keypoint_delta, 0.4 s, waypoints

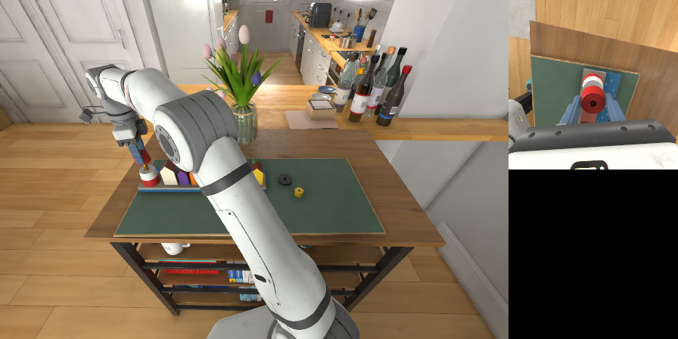R -353 412 525, 0 100 0, -26 0 97, 44. Base. Head -15 42. Camera 553, 0 67 74, 100 0 0

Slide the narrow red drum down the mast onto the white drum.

R500504500498500508502500492 B500500500
